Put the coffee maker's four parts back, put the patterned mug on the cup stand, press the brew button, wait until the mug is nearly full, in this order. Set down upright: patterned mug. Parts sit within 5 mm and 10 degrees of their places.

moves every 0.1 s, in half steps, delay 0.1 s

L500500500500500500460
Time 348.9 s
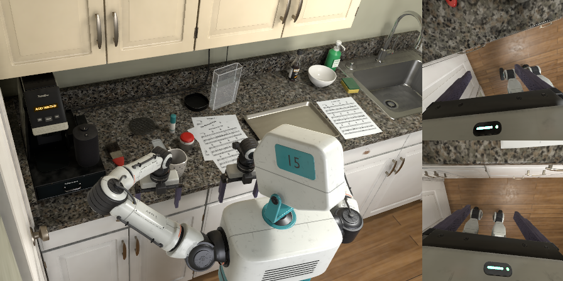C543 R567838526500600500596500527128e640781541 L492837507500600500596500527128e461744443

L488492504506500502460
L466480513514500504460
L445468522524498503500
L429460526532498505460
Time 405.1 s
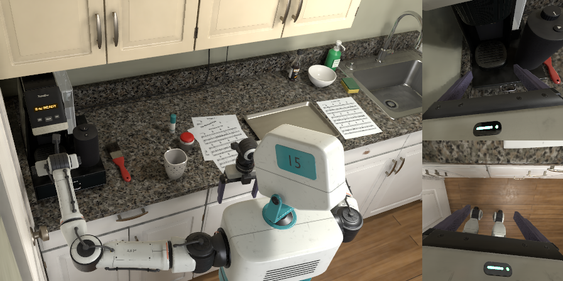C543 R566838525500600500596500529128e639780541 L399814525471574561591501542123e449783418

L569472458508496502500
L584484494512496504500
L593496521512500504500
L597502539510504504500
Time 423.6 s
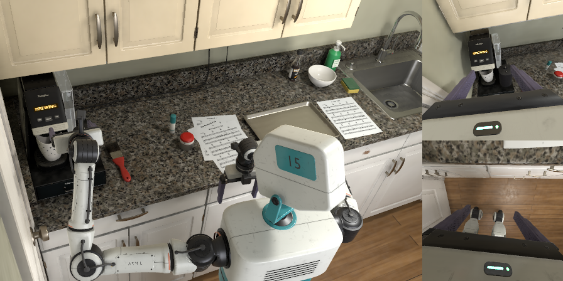C543 R566838525500600500596500529128e639781541 L421751514463547581591500541104e450779414

hold
hold
hold
hold
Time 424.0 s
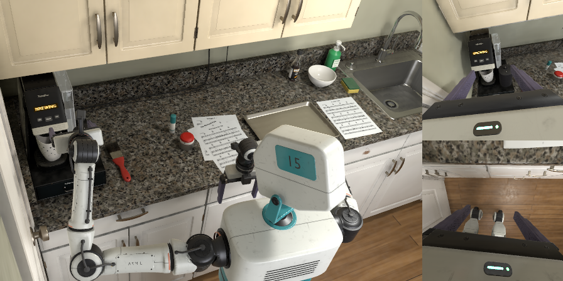C543 R566838525500600500596500529128e639781541 L421751514463547581591500541104e450779414

hold
hold
hold
hold
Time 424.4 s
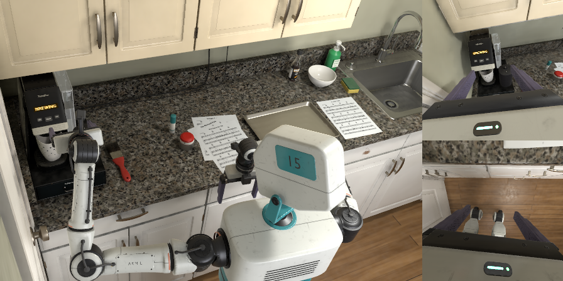C543 R566838525500600500596500529128e639781541 L421751514463547581591500541104e450779414

hold
hold
hold
hold
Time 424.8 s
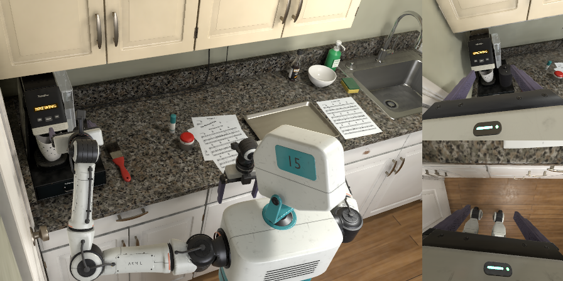C543 R566838525500600500596500529128e639781541 L421751514463547581591500541104e450779414

hold
hold
hold
hold
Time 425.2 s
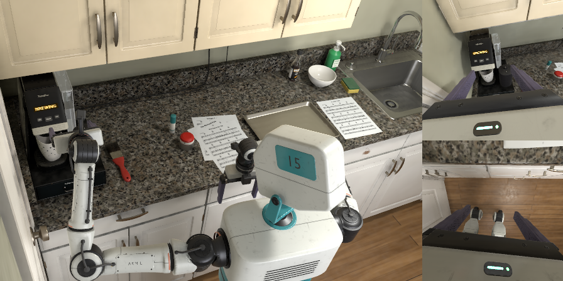C543 R566838525500600500596500529128e639781541 L421751514463547581591500541104e450779414

hold
hold
hold
hold
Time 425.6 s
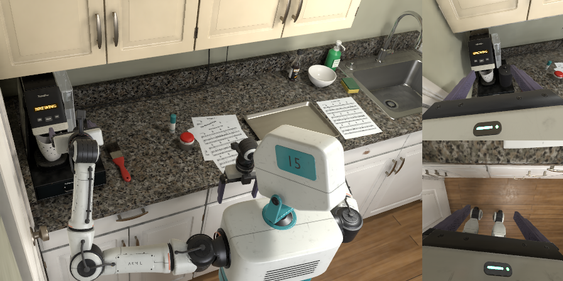C543 R566838525500600500596500529128e639781541 L420751514463547581591500541104e450779414

hold
hold
hold
hold
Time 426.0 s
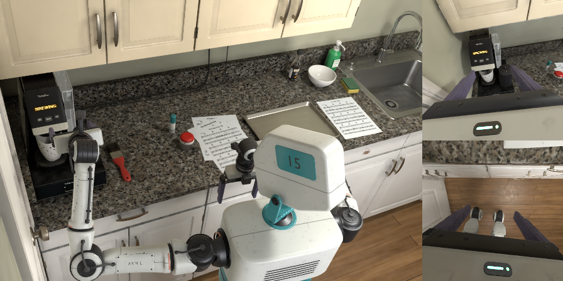C543 R566838525500600500596500529128e639781541 L420751514463547581591500541104e450779414

hold
hold
hold
hold
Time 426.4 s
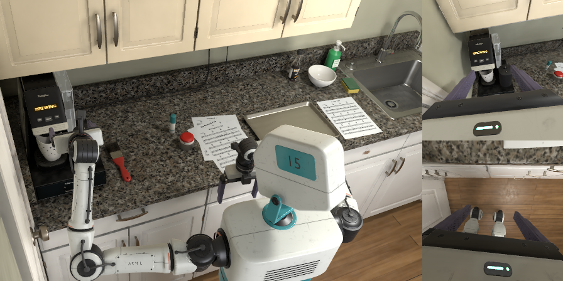C543 R566838525500600500596500529128e639781541 L420751514463547581591500541104e450779414

hold
hold
hold
hold
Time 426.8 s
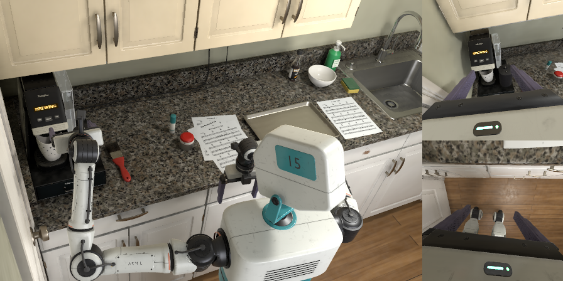C543 R566838525500600500596500529128e639781541 L420751514463547581591500541104e450779414

hold
hold
hold
hold
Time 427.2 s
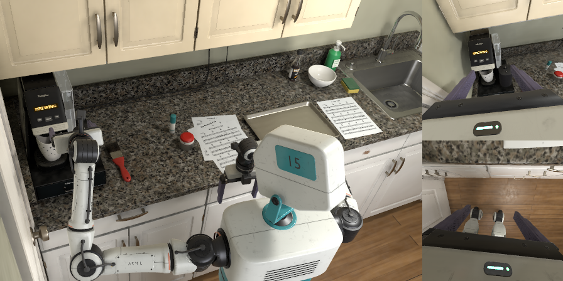C543 R566838525500600500596500529128e639781541 L420751514463547581591500541104e450779414

hold
hold
hold
hold
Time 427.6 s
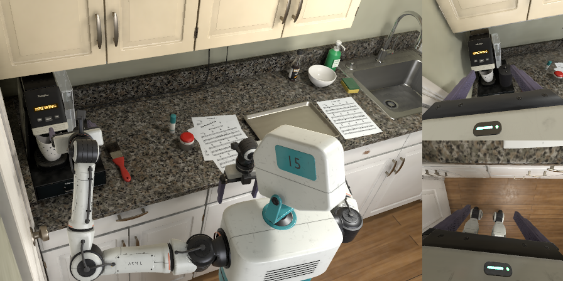C543 R566838525500600500596500529128e639781541 L420751514463547581591500541104e450779414

hold
hold
hold
hold
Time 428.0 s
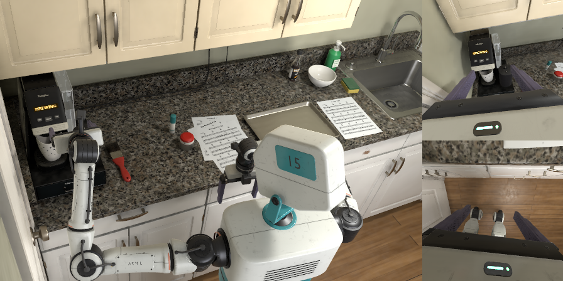C543 R566838525500600500596500529128e639781541 L420751514463547581591500541104e450779414

hold
hold
hold
hold
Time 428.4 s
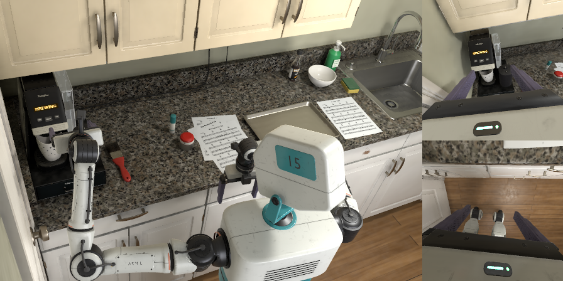C543 R566838525500600500596500529128e639781541 L420751514463547581591500541104e450779414

hold
hold
hold
hold
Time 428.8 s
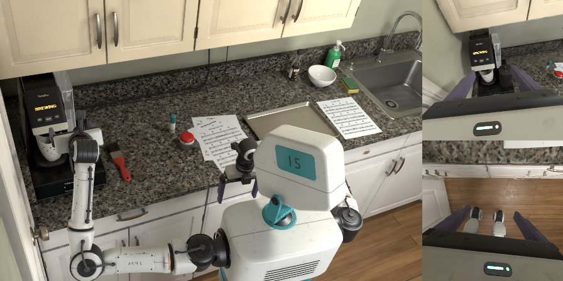C543 R566838525500600500596500529128e639781541 L420751514463547581591500541104e450779414

hold
hold
hold
hold
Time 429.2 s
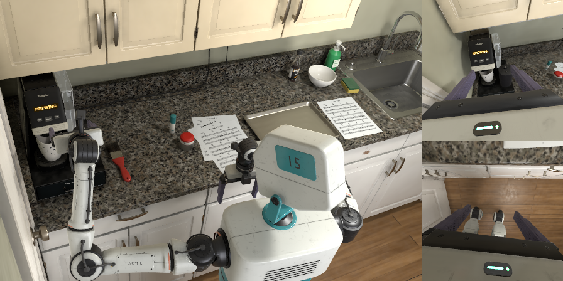C543 R566838525500600500596500529128e639781541 L421751514463547581591500541104e450779414

hold
hold
hold
hold
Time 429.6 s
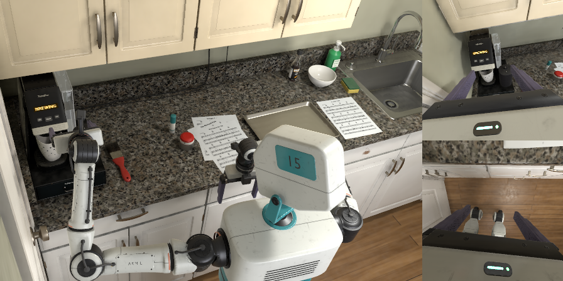C543 R566838525500600500596500529128e639781541 L420751514463547581591500541104e450779414

hold
hold
hold
hold
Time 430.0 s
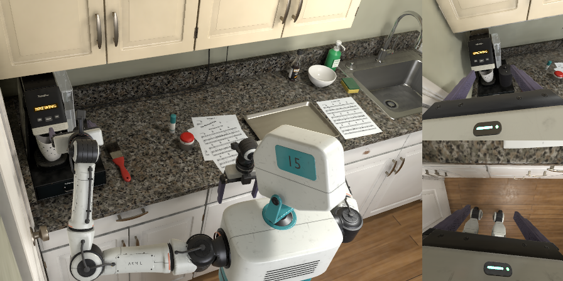C543 R566838525500600500596500529128e639781541 L420751514463547581591500541104e450779414

hold
hold
hold
hold
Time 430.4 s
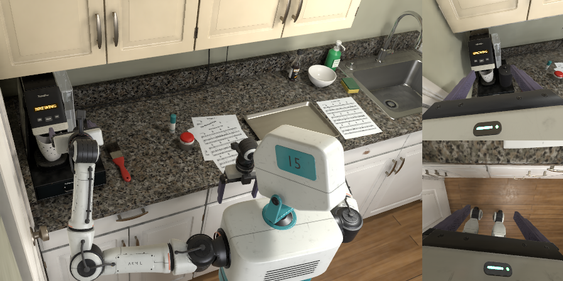C543 R566838525500600500596500529128e639781541 L420751514463547581591500541104e450779414

hold
hold
hold
hold
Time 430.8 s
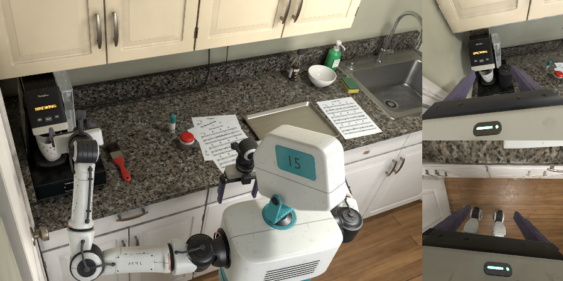C543 R566838525500600500596500529128e639781541 L420751514463547581591500541104e450779414

hold
hold
hold
hold
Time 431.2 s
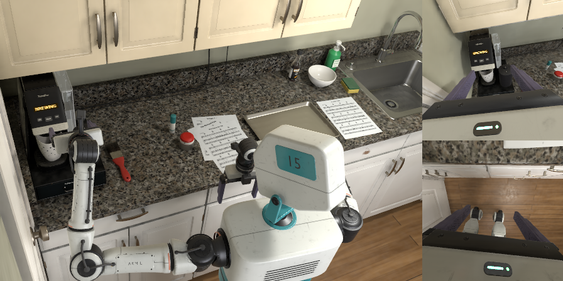C543 R566838525500600500596500529128e639781541 L420751514463547581591500541104e450779414

hold
hold
hold
hold
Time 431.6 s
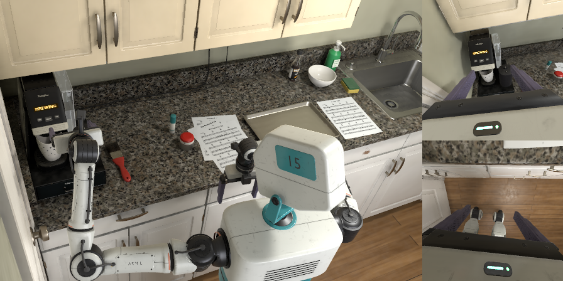C543 R566838525500600500596500529128e639781541 L420751514463547581591500541104e450779414

hold
hold
hold
hold
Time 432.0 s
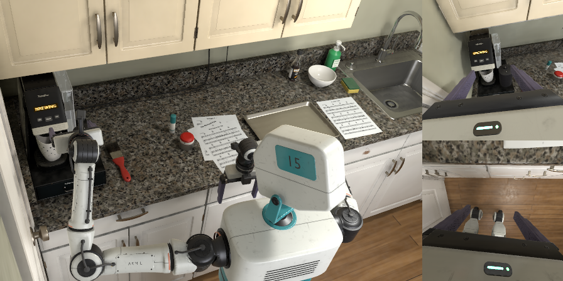C543 R566838525500600500596500529128e639781541 L421751514463547581591500541104e450779414

hold
hold
hold
hold
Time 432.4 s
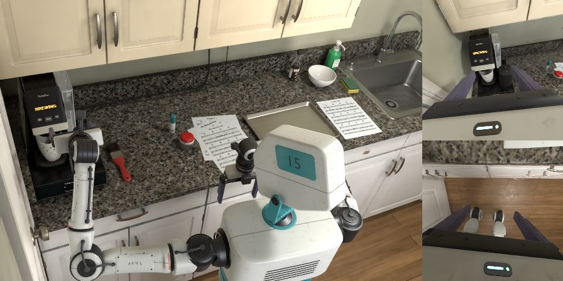C543 R566838525500600500596500529128e639781541 L421751514463547581591500541104e450779414

hold
hold
hold
hold
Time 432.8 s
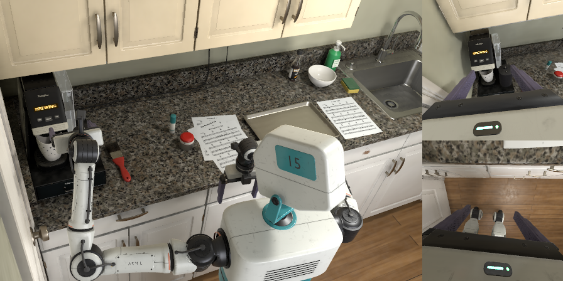C543 R566838525500600500596500529128e639781541 L421751514463547581591500541104e450779414

hold
hold
hold
hold
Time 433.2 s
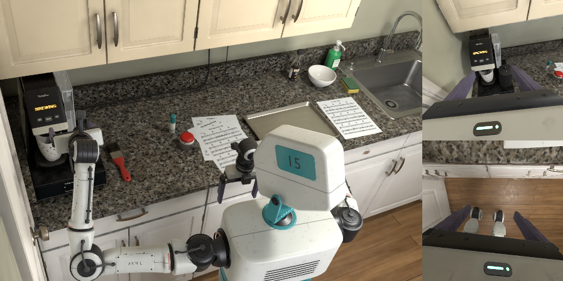C543 R566838525500600500596500529128e639781541 L421751514463547581591500541104e450779414

hold
hold
hold
hold
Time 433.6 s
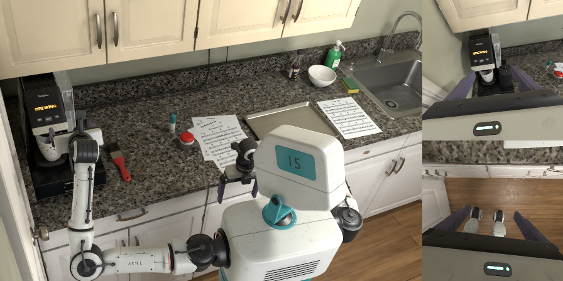C543 R566838525500600500596500529128e639781541 L420751514463547581591500541104e450779414

hold
hold
hold
hold
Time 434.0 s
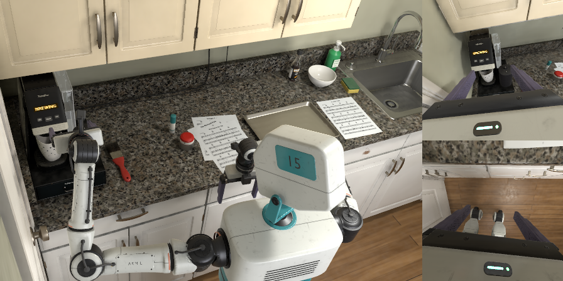C543 R566838525500600500596500529128e639781541 L421751514463547581591500541104e450779414

hold
hold
hold
hold
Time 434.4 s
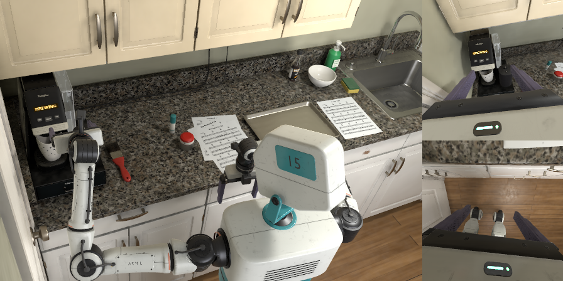C543 R566838525500600500596500529128e639781541 L420751514463547581591500541104e450779414

hold
hold
hold
hold
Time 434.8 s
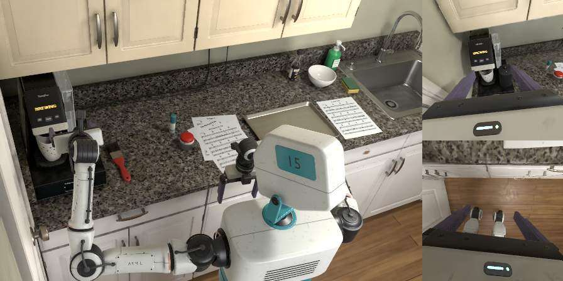C543 R566838525500600500596500529128e639781541 L420751514463547581591500541104e450779414

hold
hold
hold
hold
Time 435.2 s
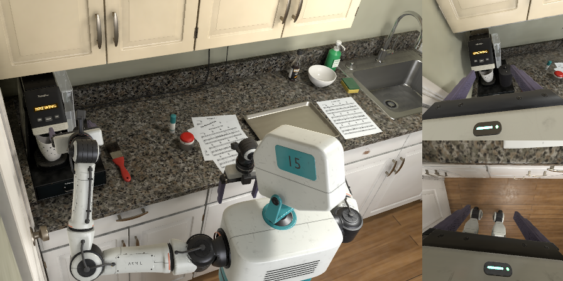C543 R566838525500600500596500529128e639781541 L420751514463547581591500541104e450779414

hold
hold
hold
hold
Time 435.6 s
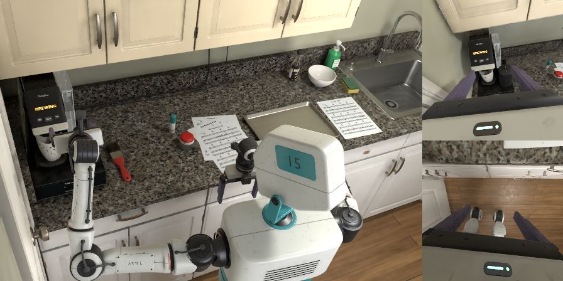C543 R566838525500600500596500529128e639781541 L420751514463547581591500541104e450779414

hold
hold
hold
hold
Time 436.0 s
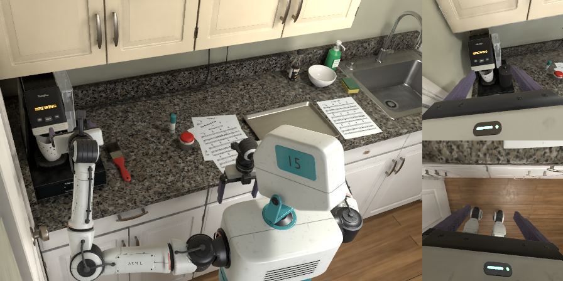C543 R566838525500600500596500529128e639781541 L420751514463547581591500541104e450779414

hold
hold
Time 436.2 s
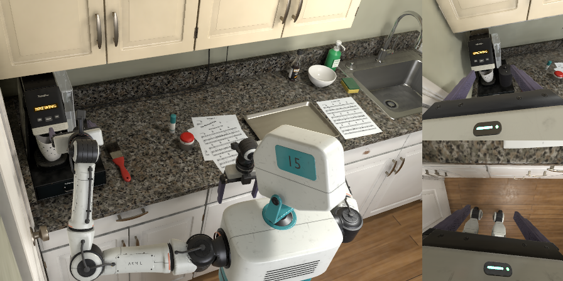C543 R566838525500600500596500529128e639781541 L421751514463547581591500541104e450779414

hold
hold
hold
hold
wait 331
done
